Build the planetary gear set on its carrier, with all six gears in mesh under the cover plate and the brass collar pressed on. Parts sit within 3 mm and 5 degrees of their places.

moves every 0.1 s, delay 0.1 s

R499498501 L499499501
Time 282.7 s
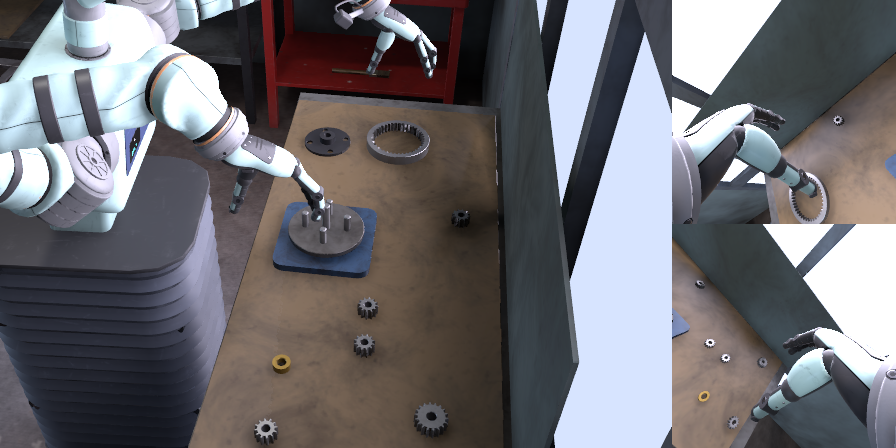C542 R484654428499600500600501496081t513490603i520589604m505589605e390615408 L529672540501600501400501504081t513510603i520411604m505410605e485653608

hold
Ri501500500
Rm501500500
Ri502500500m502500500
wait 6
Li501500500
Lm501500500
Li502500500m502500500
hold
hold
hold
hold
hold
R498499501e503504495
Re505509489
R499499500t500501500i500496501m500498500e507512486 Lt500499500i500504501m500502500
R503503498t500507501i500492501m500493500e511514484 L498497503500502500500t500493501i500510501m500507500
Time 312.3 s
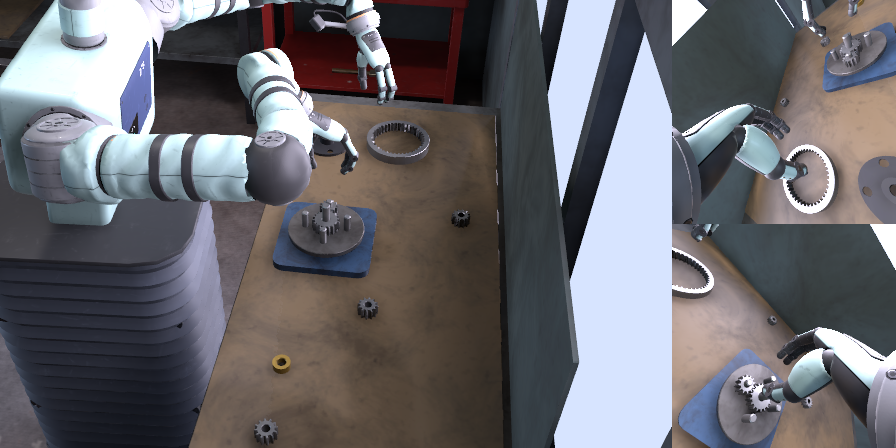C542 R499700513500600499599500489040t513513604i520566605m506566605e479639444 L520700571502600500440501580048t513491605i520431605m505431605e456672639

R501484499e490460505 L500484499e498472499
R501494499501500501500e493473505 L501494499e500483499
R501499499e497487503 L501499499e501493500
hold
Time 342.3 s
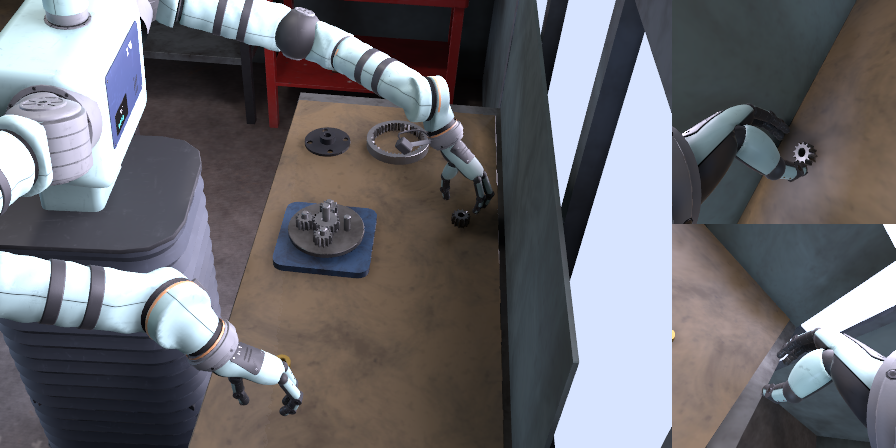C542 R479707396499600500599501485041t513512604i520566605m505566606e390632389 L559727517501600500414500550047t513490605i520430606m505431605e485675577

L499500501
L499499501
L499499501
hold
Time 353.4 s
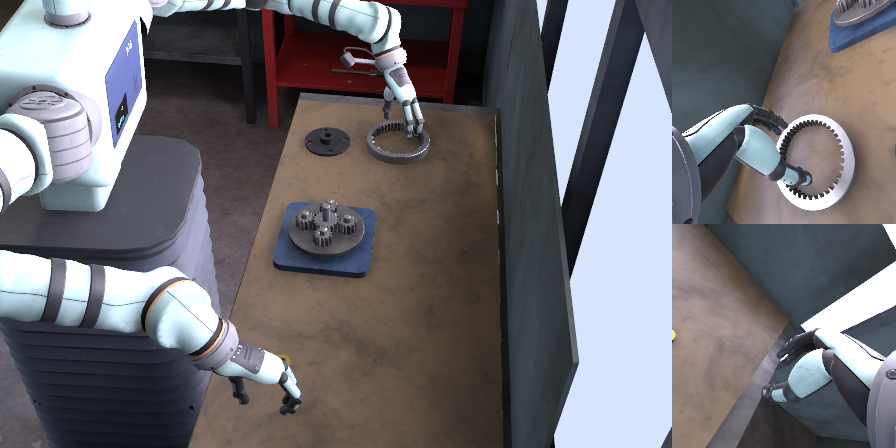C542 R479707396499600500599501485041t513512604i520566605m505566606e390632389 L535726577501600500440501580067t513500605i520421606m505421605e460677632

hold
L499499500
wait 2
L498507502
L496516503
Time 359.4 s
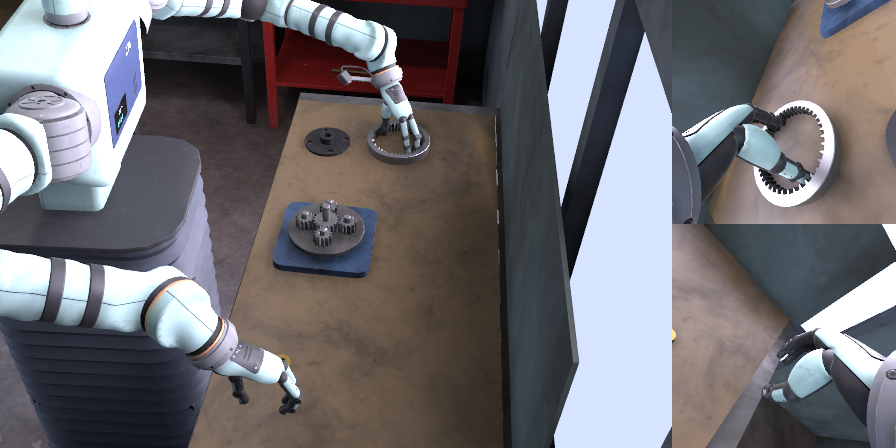C542 R479707396499600500599501485041t513512604i520566605m505566606e390632389 L534736578503600498440503580075t513500606i519414605m505411606e458683631

hold
Lt504538481
hold
hold
Lt504538481
Lt505538481
Lt505539481
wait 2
L498493498
L497486495t504539480
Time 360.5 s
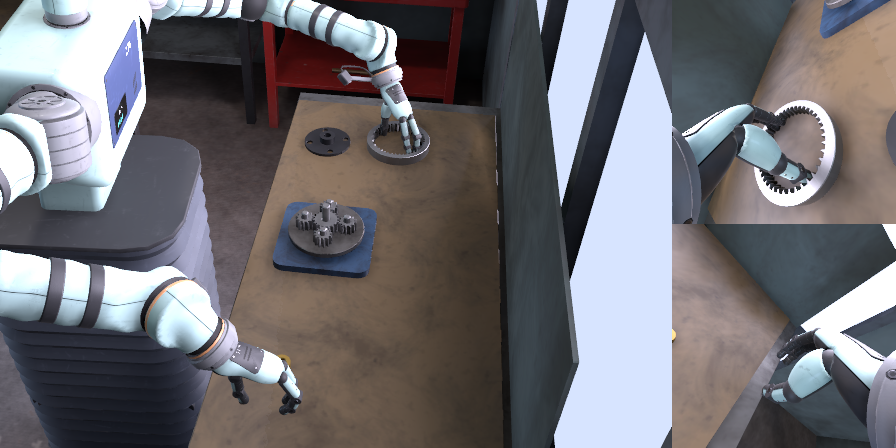C542 R479707396499600500599501485041t513512604i520566605m505566606e390632389 L534735577502600499440503580075t515500606i519413605m505411606e458682631

L493477486t504540480
L487471477t503538480
L482468470501499500500t503537480
L480469465i501496499
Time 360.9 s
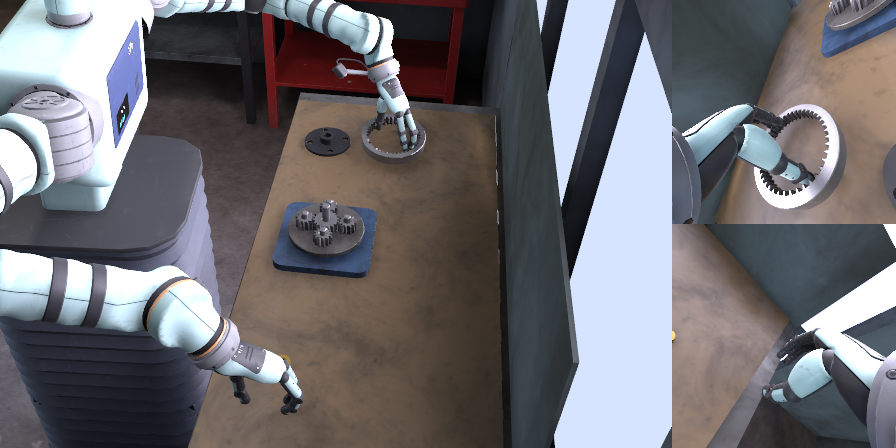C542 R480707396499600500599501485041t513512604i520566605m505566606e390632389 L529725568502600501439501579077t515503605i519414605m506413606e459677632

L479471462t502537480i501495498
L479473460
L478475460t501537480i501495498
L477476460i501495498
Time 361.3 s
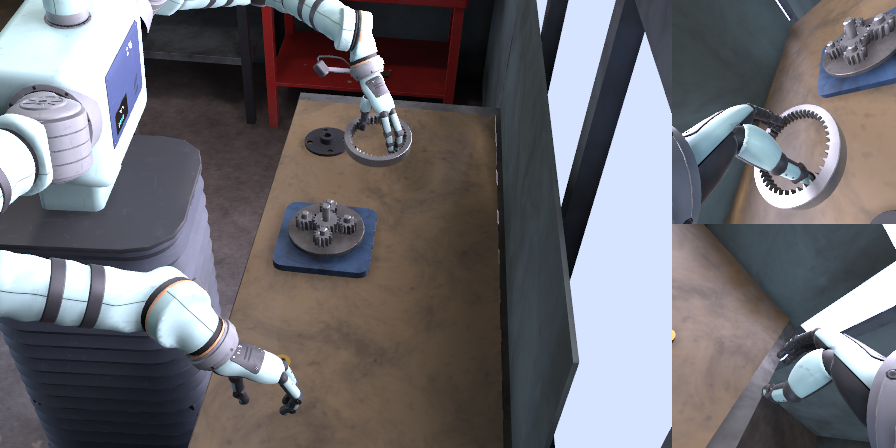C542 R480707396499600500599501485041t513512604i520566605m505566606e390632389 L520715551502600501439500579077t515503605i520413605m506413606e465673629

L477477459i501494498m498464483
L477479458499500500500t500536481
L477482457m497465484
L477484457t500537480i501493497
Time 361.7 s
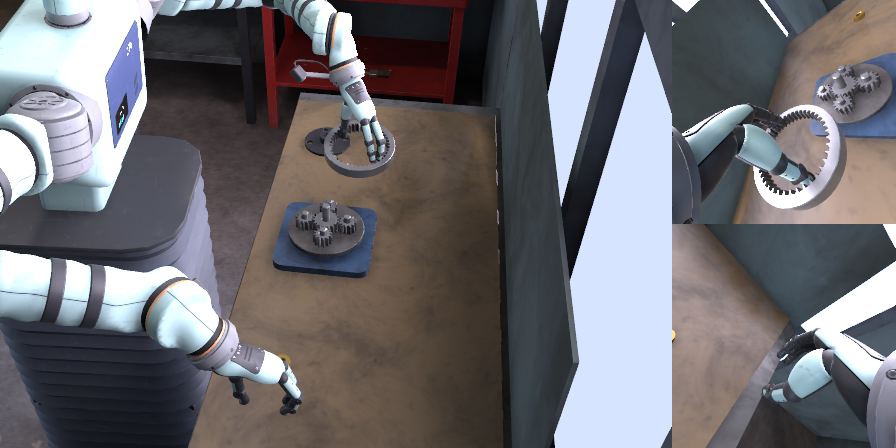C542 R479707396499600500599501485041t513512604i520566605m505566606e390632389 L510707532502600501438501579077t514503605i520413605m506413606e473671620

L476488457
L476493456499499500500i501492497
L477504458i501493498
L479515464i502492497
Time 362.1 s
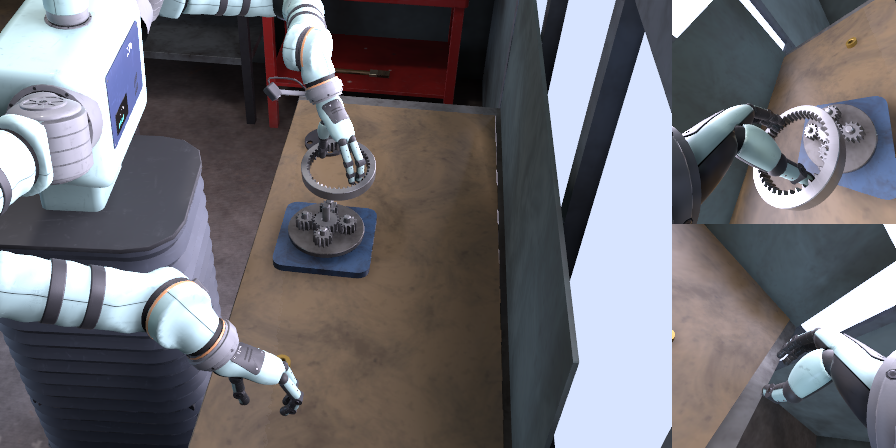C542 R479707396499600500599501485041t513512604i520566605m505566606e390632389 L500707512502600501438501578078t514503605i519413605m505413606e481672604

L486521478i502493496
L494523492t500537480
L498519500i502492496
L499511502t500536481i502491496
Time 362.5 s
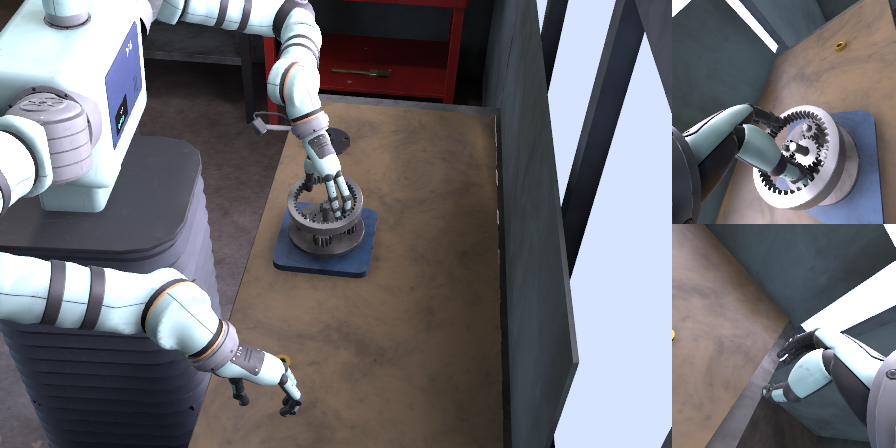C542 R479707396499600500599501485041t513512604i520566605m505566606e390632389 L497717506502600500438501578077t514503605i520413605m505413606e480679599

L499505502
L499501501i502490495
hold
L499498501
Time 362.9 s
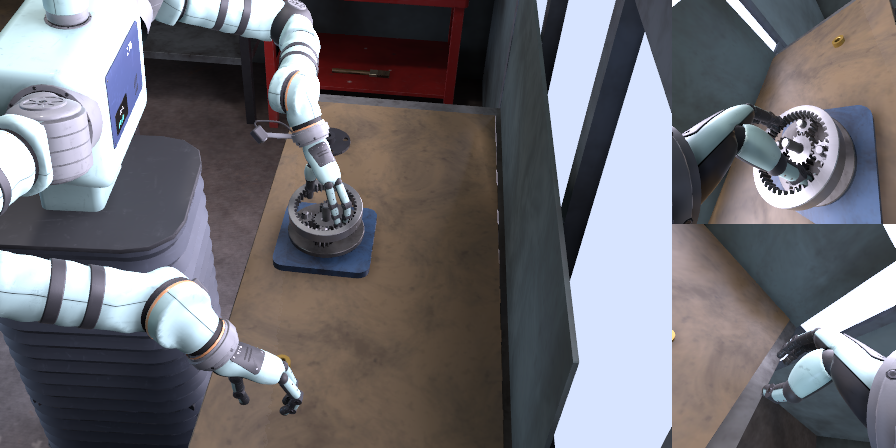C542 R479707396499600500599501485041t513512604i520566605m505566606e390632389 L497719506502600500438501578077t514502605i520413605m505413606e479681599

L499498501i502489495m498465484
hold
hold
Lt501537480i501488494
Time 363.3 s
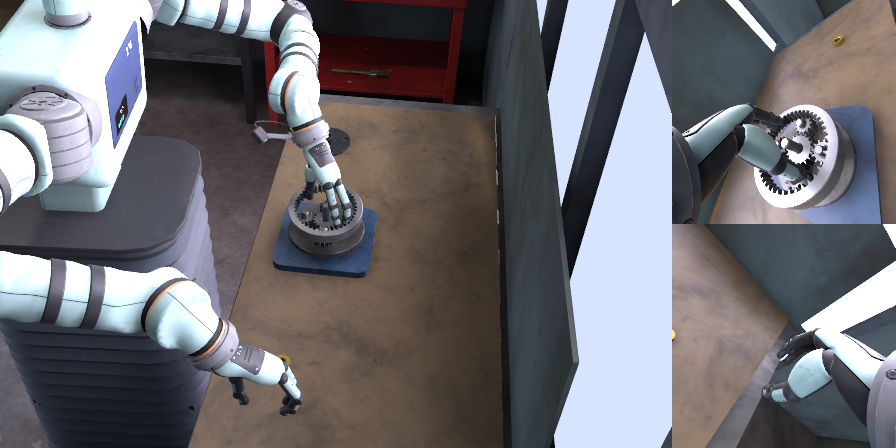C542 R479707396499600500599501485041t513512604i520566605m505566606e390632389 L497720506502600500438501578077t514502606i520412605m505412606e479681599

hold
L499495499
L499493498500501500500
Lt500538480i501488494m499466484
hold
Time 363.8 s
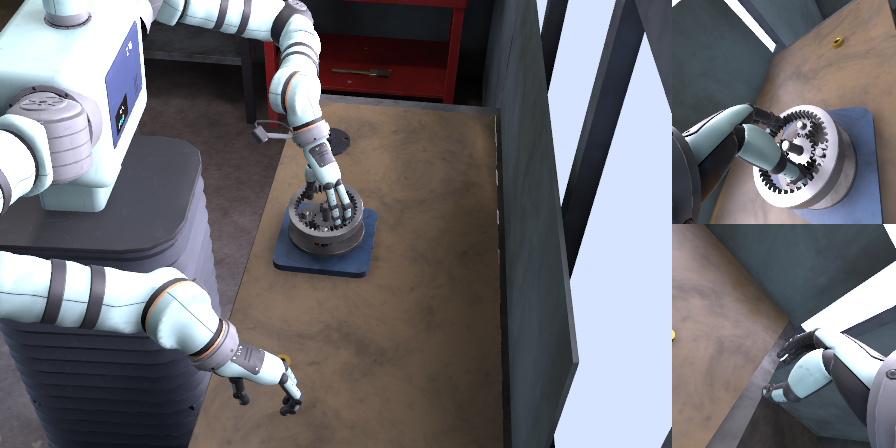C542 R479707396499600500599501485041t513512604i520566605m505566606e390632389 L497719505501600500438501579077t514501606i520412605m505412606e480680598

Li501487494
hold
hold
L499496501500501500500i501488494
Lm500468484
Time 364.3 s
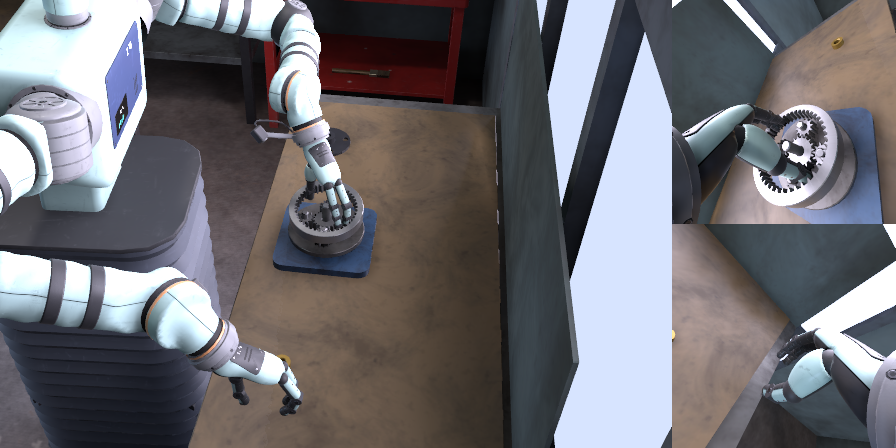C542 R479707396499600500599501485041t513512604i520566605m505566606e390632389 L497719505501600500439501579077t514500606i520411604m505411606e480680598

L499497501
L499499501
L499503501t501539480
L498507501m500469485
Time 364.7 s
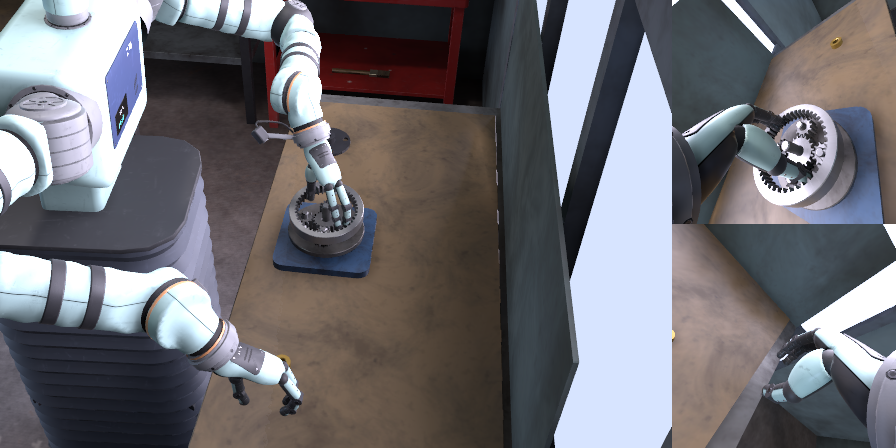C542 R479707396499600500599501485041t513512604i520566605m505566606e390632389 L497720505501600500439501579077t514500606i520411604m505410606e479681598

L498505501
L499501501
hold
hold
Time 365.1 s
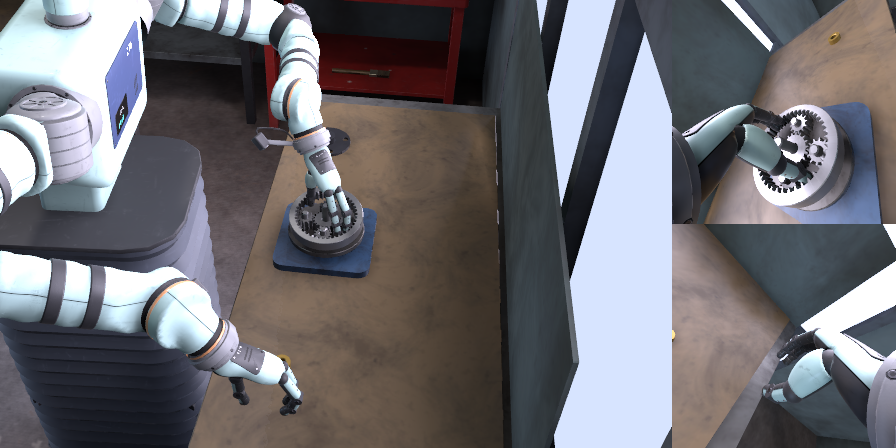C542 R479707396499600500599501485041t513512604i520566605m505566606e390632389 L497723505501600500439501579077t514501606i520411604m505411606e479683598

Lm500469485
hold
Lt501538481
hold
Lm500470485
Li500488494
L499497501
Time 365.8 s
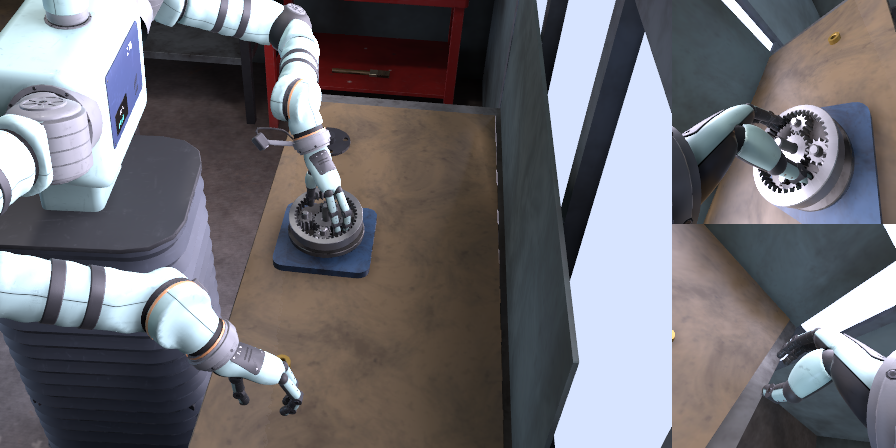C542 R479707396499600500599501485041t513512604i520566605m505566606e390632389 L497723505501600500439501579079t514502606i520411604m505410605e479683598

Li500489495
L496500504i500503501m500513506
L495501506i500507503m500522511
L495502506i500508503m500522510
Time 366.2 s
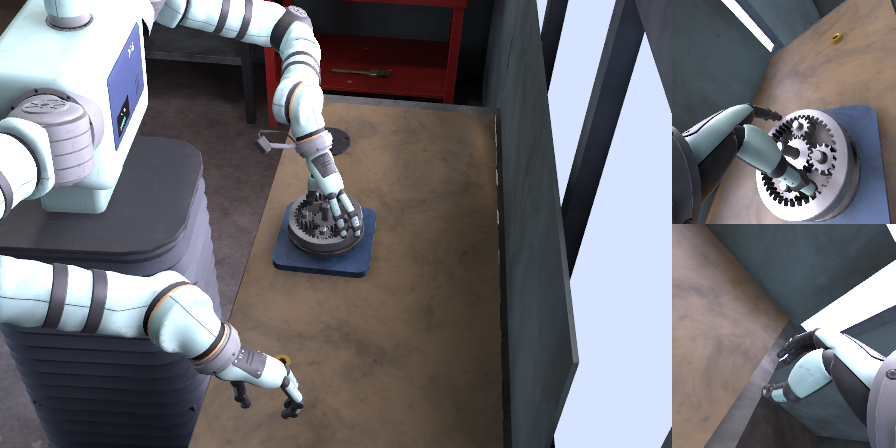C542 R480708395499600500599501485041t513512604i520566605m505566606e389632389 L498723504502600499439502579081t513511603i520406602m505396600e478684598

L495503506501499501500i500505502m500514505
L495505506i500506502m500512504
L495507506t501527484i499506503m500514505
Li499507503m500515505
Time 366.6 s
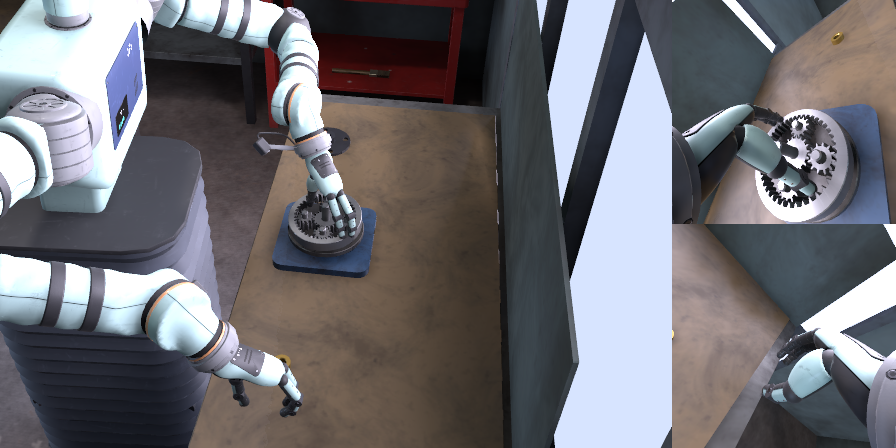C542 R479708395499600500599501485041t513512604i520566605m505566606e390632389 L498724504503600497439504579081t513512603i520408603m506401602e478685598

L495507507t501514494i499510504m500515504
L496507506t500499500i500511502
L497507505t500496501i500507502m500513502
L498504504t500492502i500506501m500505501
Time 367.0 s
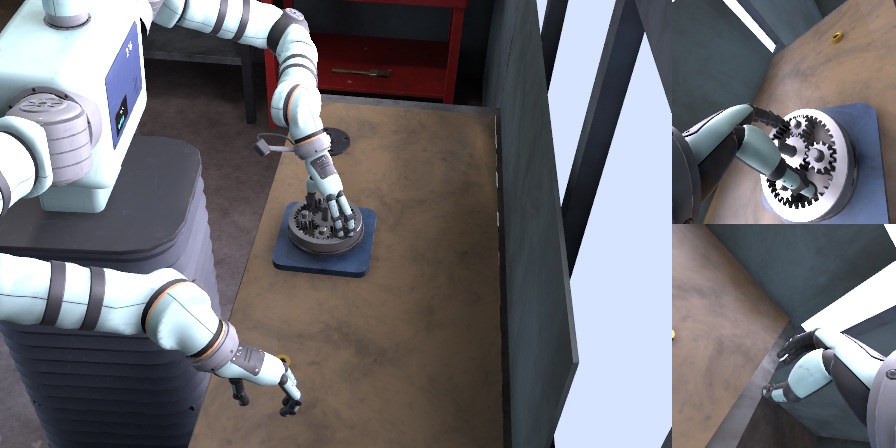C542 R479707396499600500599501485041t513512604i520566605m505566606e390632389 L498725504503600498439504579081t513511603i520410604m506404604e478685598

Lt500484503i500510503m500512502
Lt501472503i499517504m500520503
Lt502463499i499524504m499526502
Lt501472498i499522504
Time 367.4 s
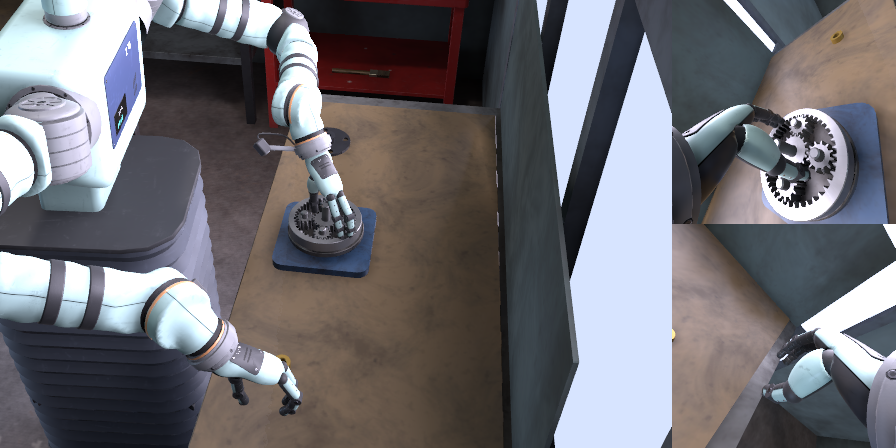C542 R479708395499600500599501485041t513512604i520566605m505566606e390632389 L498724504502600498439503579069t514490607i520413605m505406604e478685598

Lm500523501
Lt499513499i500503500m501510501
Lt499519498i501495498m501499500
Lt499527497i501490498m500492500
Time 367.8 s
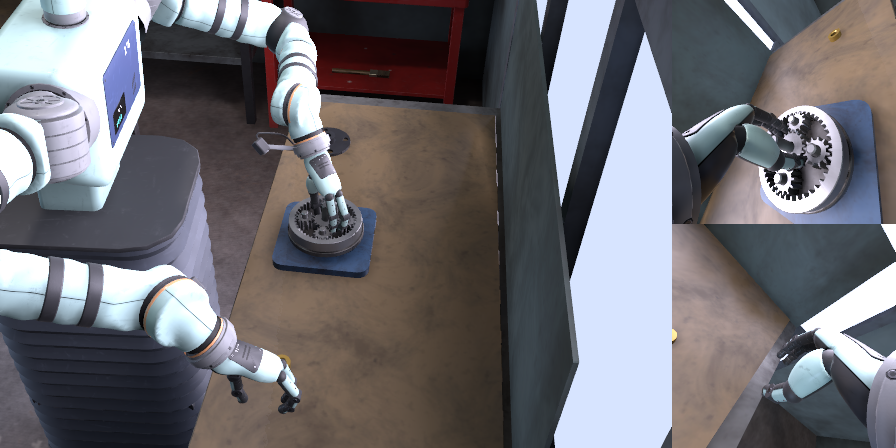C542 R479707396499600500599501485041t513512604i520566605m505566606e390632389 L498726505501600500438501579052t513490606i519426607m506426606e478685597

Li501491498m500491499
Lt500507499i500495499
Lt500499500m500493499
hold
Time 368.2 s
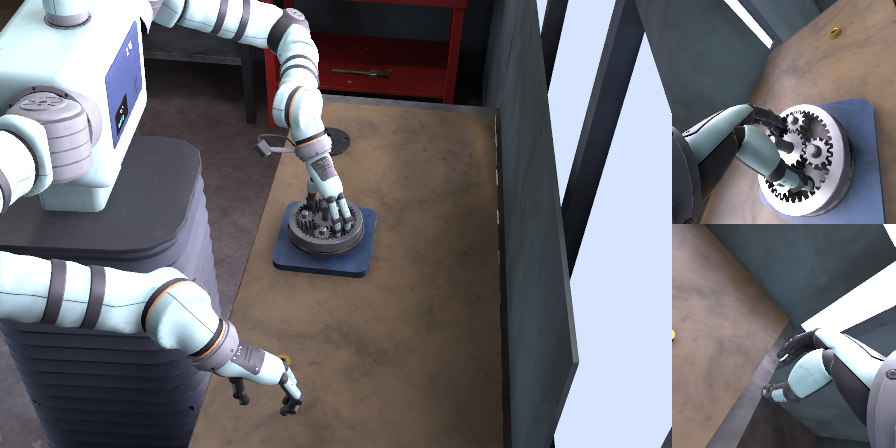C542 R479707396499600500599501485041t513512604i520566605m505566606e390632389 L498726505501600500438501579074t513505604i520419605m505419605e478685598

L499498500m500496500
L499491500
L499483501t500496500i500504500m500502500
L500474506500498500500t500490500i500509500m500510500
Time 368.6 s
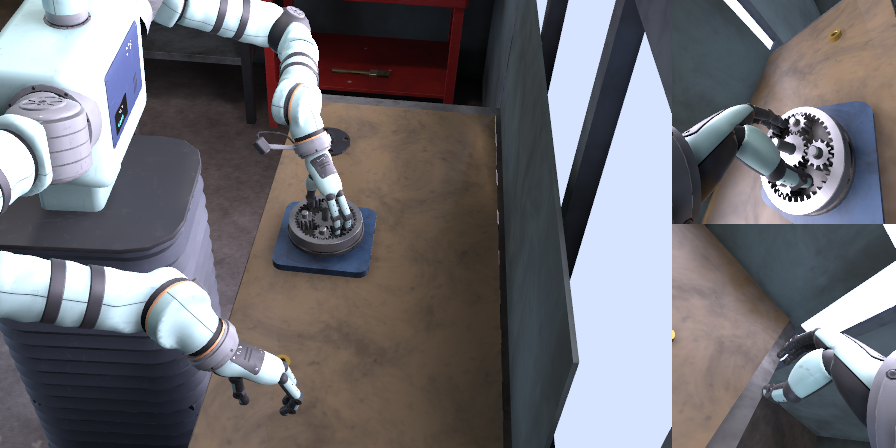C542 R479708396499600500599501485041t513512604i520566605m505566606e390632389 L498722505501600500439501579072t513502604i520419605m505417605e479683598

L499468513500495500500t500487500i500513500m500512500
L499473528500493500500t500494500i500506500m500512500e498486522
L501482543500491500500t500495500i500505500m500505500
L500491550500490500500t500499500i500501500m501500500
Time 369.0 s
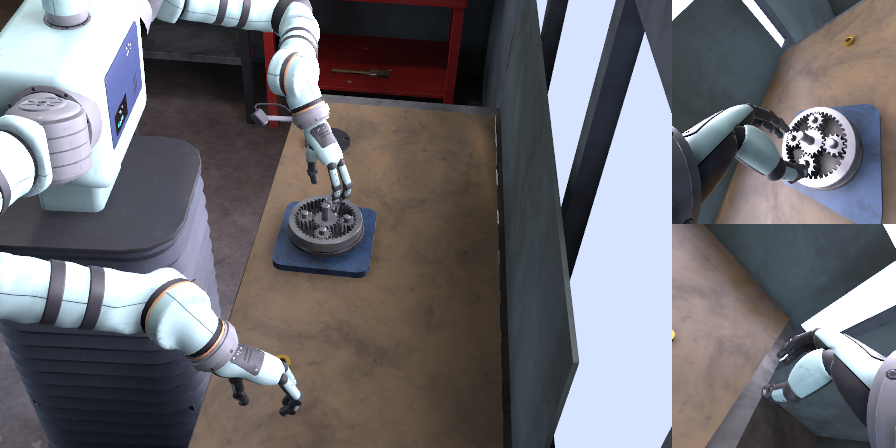C542 R479707396499600500599501485041t513512604i520566605m505566606e390632389 L498712516501600500431501572049t513492604i520430605m505431605e478676607

L500497552501490500500t500492500i500504500m500501500
L499501551501490500500t500498500i500502500m500502500
L498503551500490500500t500494500i500503500m500504500
L499504551500490501500t500502500i500499500m500502500
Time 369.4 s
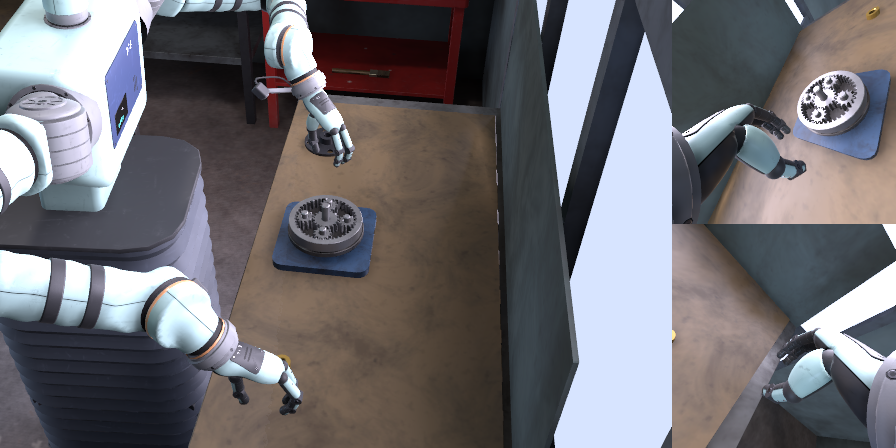C542 R479707396499600500599501485041t513512604i520566605m505566606e390632389 L498712538502600500421502561043t513487604i520433605m505432605e467673626

L499507551501490501500t500502500i500499500
L499509550501490500500i500499500
L499511551500490500500t500501500
L499514551500490500500
